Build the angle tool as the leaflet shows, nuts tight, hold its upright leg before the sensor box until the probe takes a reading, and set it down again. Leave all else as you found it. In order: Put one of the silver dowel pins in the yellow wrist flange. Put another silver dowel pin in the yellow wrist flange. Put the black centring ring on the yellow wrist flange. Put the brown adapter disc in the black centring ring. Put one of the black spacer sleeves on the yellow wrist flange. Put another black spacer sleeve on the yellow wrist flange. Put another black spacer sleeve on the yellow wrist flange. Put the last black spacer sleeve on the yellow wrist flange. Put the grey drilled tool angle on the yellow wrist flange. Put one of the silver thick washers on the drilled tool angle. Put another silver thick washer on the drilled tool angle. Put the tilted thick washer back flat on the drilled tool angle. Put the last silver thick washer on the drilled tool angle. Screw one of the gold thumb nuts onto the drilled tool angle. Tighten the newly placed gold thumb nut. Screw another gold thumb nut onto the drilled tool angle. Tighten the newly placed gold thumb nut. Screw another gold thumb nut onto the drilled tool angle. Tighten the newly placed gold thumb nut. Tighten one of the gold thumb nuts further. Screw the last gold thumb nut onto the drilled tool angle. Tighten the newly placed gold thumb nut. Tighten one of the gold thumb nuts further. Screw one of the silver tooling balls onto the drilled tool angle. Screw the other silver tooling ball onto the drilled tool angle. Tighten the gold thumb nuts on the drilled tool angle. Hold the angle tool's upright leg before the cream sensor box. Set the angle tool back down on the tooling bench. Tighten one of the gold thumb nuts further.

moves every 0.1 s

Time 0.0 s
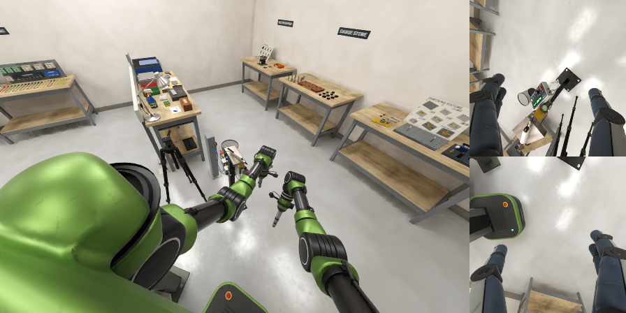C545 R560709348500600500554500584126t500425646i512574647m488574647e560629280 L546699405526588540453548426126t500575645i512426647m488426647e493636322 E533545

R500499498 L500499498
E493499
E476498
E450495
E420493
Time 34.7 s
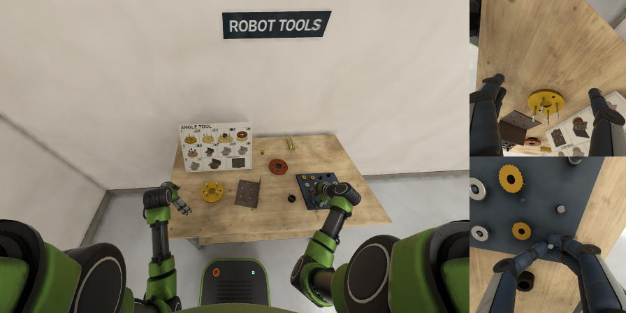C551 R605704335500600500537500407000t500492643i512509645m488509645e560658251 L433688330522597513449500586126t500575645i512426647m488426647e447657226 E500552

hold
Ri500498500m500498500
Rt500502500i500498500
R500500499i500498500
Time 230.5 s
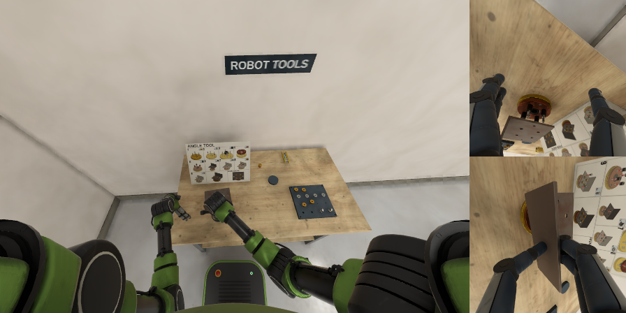C551 R474717333491581558488441580000t500491644i512508647m488507647e541657256 L422727334522597513449500586126t500575645i512426647m488426647e448658232 E500552

R480498498501508501500
R483500498502505501500
R489502498
R493502498
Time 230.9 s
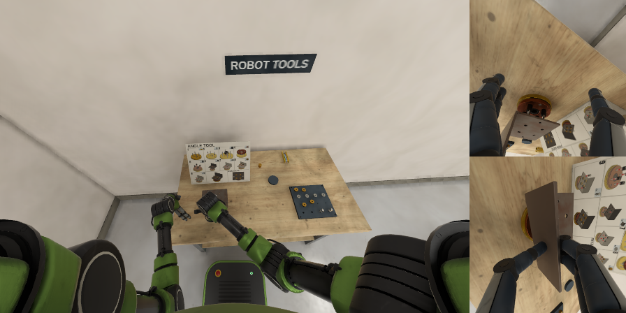C551 R468717333495581558494441581000t500491644i512507647m488507647e536656258 L422727334522597513449500586126t500575645i512426647m488426647e448658231 E500552

R498501498
hold
hold
hold
R501496498502500500500
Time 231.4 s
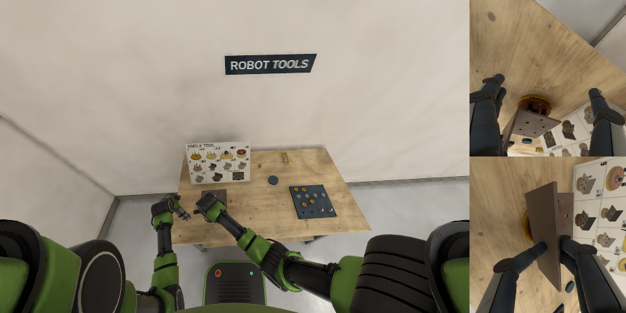C551 R468719333495581559494441581000t500491644i512507647m488507647e536655259 L422727334522597513449500586126t500575645i512426647m488426647e448658231 E500552

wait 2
R501496498503500500500
Ri500470479
R501497498
hold
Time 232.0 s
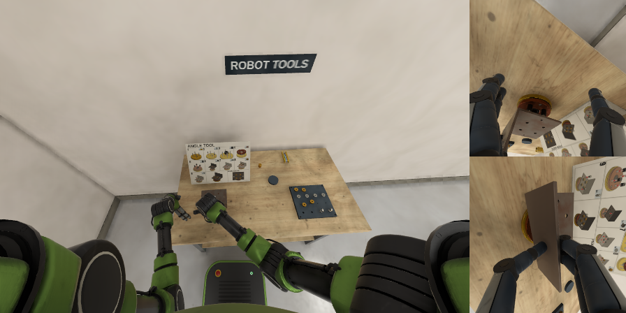C551 R468719333495580559494440580000t500491644i512507647m488507647e536655259 L422727334522597513449500586126t500575645i512426647m488426647e448658231 E500552

R501499497
R501500496503500500500
R501501496
R501500496m500468477
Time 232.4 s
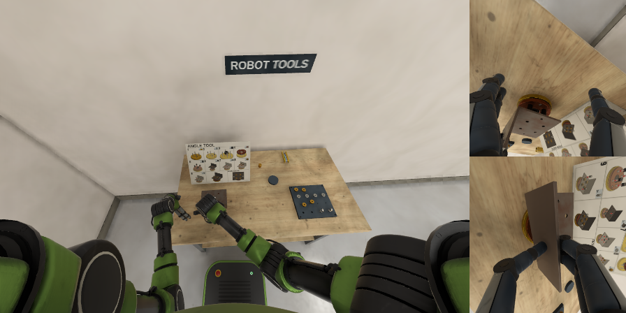C551 R468720332496580560494440580000t500491644i512507647m488507647e536655258 L422727334522597513449500586126t500575645i512426647m488426647e448658231 E500552

R501499497
hold
hold
hold
hold
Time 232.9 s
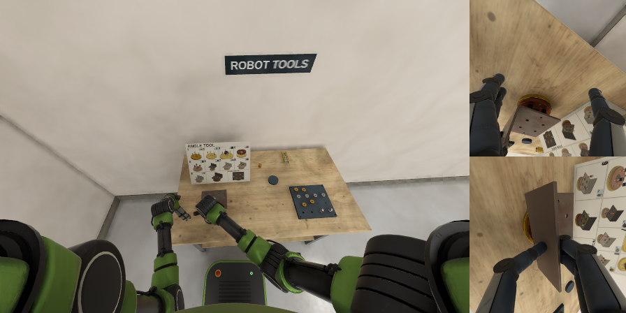C551 R468720332496580560494440579000t500491644i512507647m488507647e536656258 L422727334522597513449500586126t500575645i512426647m488426647e448658231 E500552

hold
hold
hold
hold
hold
R501497497
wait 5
R500497498
R500498498
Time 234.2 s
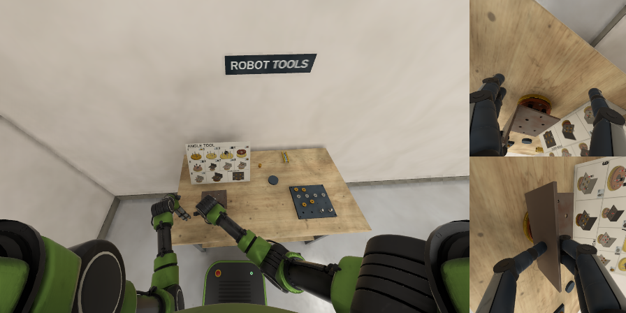C551 R468721332496580560494440579000t500491644i512507647m488507647e536656258 L422727334522597513449500586126t500575645i512426647m488426647e448658231 E500552

R500499498502499501500
R501499499
R501499499
R501500499i500469478m500468476
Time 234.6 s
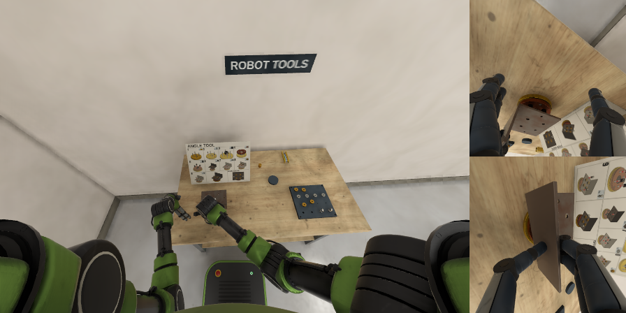C551 R467721332495580560493439579000t500491644i512507647m488507647e536656258 L422727334522597513449500586126t500575645i512426647m488426647e448658232 E500552

hold
R501500499
R501500499
hold
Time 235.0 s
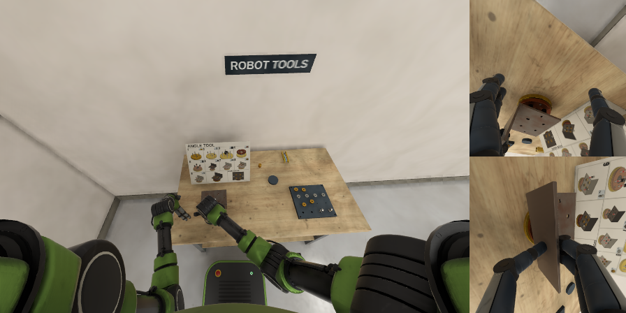C551 R467722332495579561493439579000t500491644i512507647m488507647e536656258 L422727334522597514449500586126t500575645i512426647m488426647e448658232 E500552

hold
hold
hold
hold
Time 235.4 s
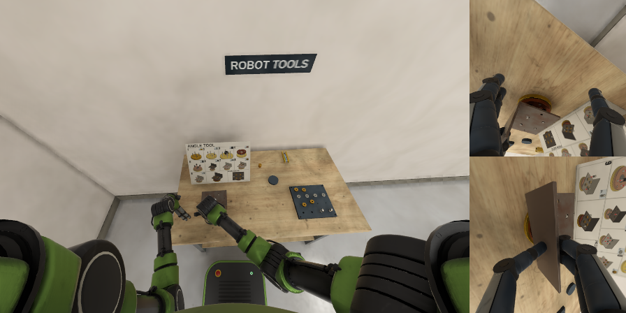C551 R468723332495580560493440579000t500490644i512507647m488507647e536656258 L422727334522597513449500586126t500575645i512426647m488426647e448658231 E500552

hold
hold
hold
hold
R501498499501500500500
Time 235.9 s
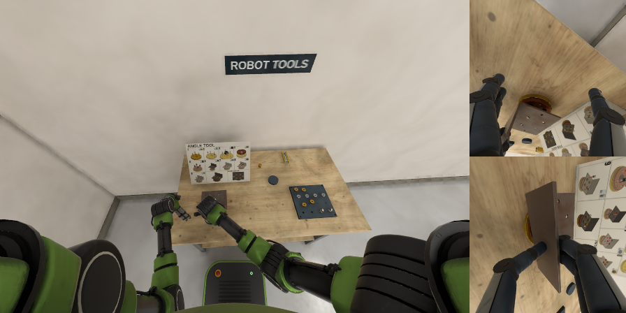C551 R467723332495580560493440579000t500490644i512507647m488507647e536656258 L422727334522597513449500586126t500575645i512426647m488426647e448658232 E500552

R501499499
R501500499
R500501498
R500502498
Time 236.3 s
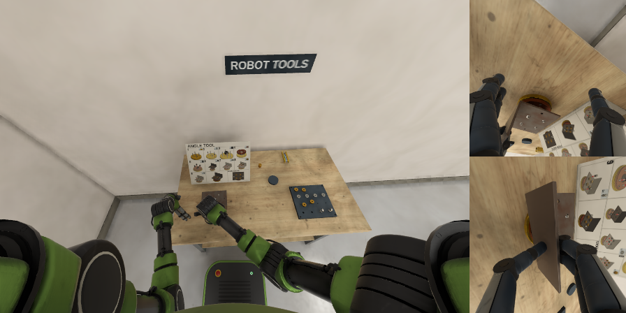C551 R468724332495580560493440580000t500490644i512507647m488507647e535655259 L422727334522597513449500586126t500575645i512426647m488426647e448658232 E500552

R500503498
R501503498
R501503498
R501502498
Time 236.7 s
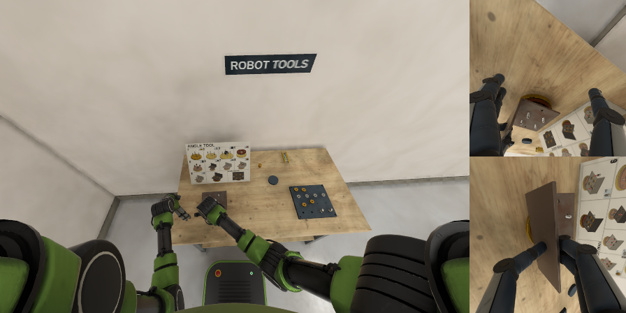C551 R467726332495580560493440580000t500490644i512507647m488507647e535655259 L422727334522597513449500586126t500575645i512426647m488426647e448658232 E500552

R501502498501500501500
hold
hold
hold
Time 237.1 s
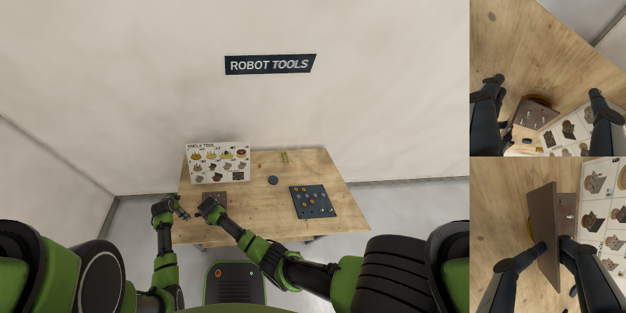C551 R467727332495580559494440580000t500490644i512507647m488506647e535655259 L422727334522597513449500586126t500575645i512426647m488426647e448658232 E500552

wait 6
R501501499500500500500t500513495i500483490m500482490
R500500500t500499500i500499500m500499500
Rt500498500i500501500m500501500
Rt500497500i500502499m500502499
